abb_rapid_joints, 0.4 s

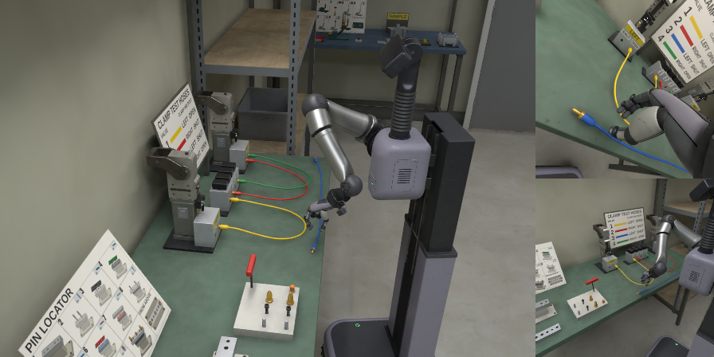R joints 121 -6 65 128 80 84 -22, 317 76 917, 4 3 -100, 89 -45 2, 23, tips 12 22 104, 20 57 105, 5 57 106, -8 34 55. Torso joints 769. Base. Camera 572 1512 1893, -6 -88 -48, -100 6 1
MoveAbsJ [120.9,-5.5,64.5,127.6,80.4,83.7,-21.8], vmax, fine, tool0;
g_MoveTo 22.8;
Set_thumb [12.4,21.7,104.4];
Set_index [19.7,56.9,105.5];
Set_middle [5.2,57.3,105.7];
Set_ring [-8.4,33.9,55.2];
Set_torso [768.8];
Set_base [0.0,0.0,0.0];

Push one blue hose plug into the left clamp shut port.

MoveAbsJ [118.5,-9.8,62.9,125.0,78.6,82.5,-24.7], vmax, fine, tool0;
g_MoveTo 23.0;
Set_thumb [12.3,21.2,104.7];
Set_index [18.9,57.0,105.4];
Set_middle [5.2,56.5,105.8];
Set_ring [-8.4,33.9,55.1];
Set_base [0.0,0.1,0.0];
